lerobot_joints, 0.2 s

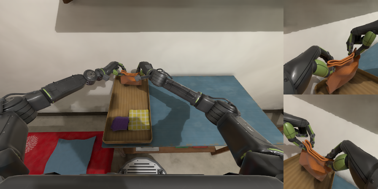R joints 55 21 -66 84 8 -38 67, 647 22 956, 44 38 -81, 83 18 53, 2, tips 15 34 126, 26 49 125, 8 52 126, -11 43 56, -22 42 51. L joints 65 43 -81 78 130 -5 -37, 652 124 953, 35 -56 -75, -78 27 -57, 5, tips 15 -37 124, 24 -57 125, 6 -57 125, -10 -43 56, -22 -41 51. Torso joints 449. Base. Head 0 51. Camera 100 1 1412, 62 0 -78, 0 -100 0
{"right_j1.pos": 55.3, "right_j2.pos": 20.6, "right_j3.pos": -66.2, "right_j4.pos": 83.9, "right_j5.pos": 7.7, "right_j6.pos": -37.7, "right_j7.pos": 67.0, "right_grip.pos": 2, "right_thumb_x.pos": 15.4, "right_thumb_y.pos": 34.0, "right_thumb_z.pos": 125.7, "right_index_x.pos": 26.1, "right_index_y.pos": 49.4, "right_index_z.pos": 125.4, "right_middle_x.pos": 7.6, "right_middle_y.pos": 51.8, "right_middle_z.pos": 126.2, "right_ring_x.pos": -10.5, "right_ring_y.pos": 43.1, "right_ring_z.pos": 55.9, "right_little_x.pos": -22.1, "right_little_y.pos": 42.0, "right_little_z.pos": 50.6, "left_j1.pos": 64.6, "left_j2.pos": 43.0, "left_j3.pos": -81.1, "left_j4.pos": 77.8, "left_j5.pos": 130.3, "left_j6.pos": -4.7, "left_j7.pos": -37.0, "left_grip.pos": 5, "left_thumb_x.pos": 15.2, "left_thumb_y.pos": -36.5, "left_thumb_z.pos": 124.0, "left_index_x.pos": 23.6, "left_index_y.pos": -56.9, "left_index_z.pos": 125.0, "left_middle_x.pos": 5.7, "left_middle_y.pos": -56.6, "left_middle_z.pos": 125.1, "left_ring_x.pos": -10.1, "left_ring_y.pos": -43.4, "left_ring_z.pos": 55.7, "left_little_x.pos": -21.8, "left_little_y.pos": -41.5, "left_little_z.pos": 50.6, "t1.pos": 449.2, "forward.pos": 0.0, "left.pos": 0.0, "turn_left.pos": 0.0, "pan.pos": 0.1, "tilt.pos": 51.5}

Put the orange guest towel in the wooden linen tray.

{"right_j1.pos": 51.3, "right_j2.pos": 21.0, "right_j3.pos": -65.1, "right_j4.pos": 86.6, "right_j5.pos": 2.4, "right_j6.pos": -38.0, "right_j7.pos": 68.5, "right_grip.pos": 0, "right_thumb_x.pos": 17.5, "right_thumb_y.pos": 60.9, "right_thumb_z.pos": 115.8, "right_index_x.pos": 20.9, "right_index_y.pos": 38.3, "right_index_z.pos": 121.1, "right_middle_x.pos": 5.1, "right_middle_y.pos": 40.2, "right_middle_z.pos": 119.4, "right_ring_x.pos": -10.7, "right_ring_y.pos": 43.3, "right_ring_z.pos": 55.8, "right_little_x.pos": -21.4, "right_little_y.pos": 41.2, "right_little_z.pos": 51.3, "left_j1.pos": 60.3, "left_j2.pos": 44.4, "left_j3.pos": -78.4, "left_j4.pos": 81.0, "left_j5.pos": 128.9, "left_j6.pos": -2.8, "left_j7.pos": -38.9, "left_grip.pos": 0, "left_thumb_x.pos": 17.2, "left_thumb_y.pos": -55.1, "left_thumb_z.pos": 116.6, "left_index_x.pos": 21.8, "left_index_y.pos": -47.4, "left_index_z.pos": 121.3, "left_middle_x.pos": 5.3, "left_middle_y.pos": -47.9, "left_middle_z.pos": 120.8, "left_ring_x.pos": -10.2, "left_ring_y.pos": -43.7, "left_ring_z.pos": 55.5, "left_little_x.pos": -21.4, "left_little_y.pos": -41.5, "left_little_z.pos": 50.6, "t1.pos": 449.2, "forward.pos": 0.0, "left.pos": 0.0, "turn_left.pos": 0.0, "pan.pos": 0.1, "tilt.pos": 51.4}
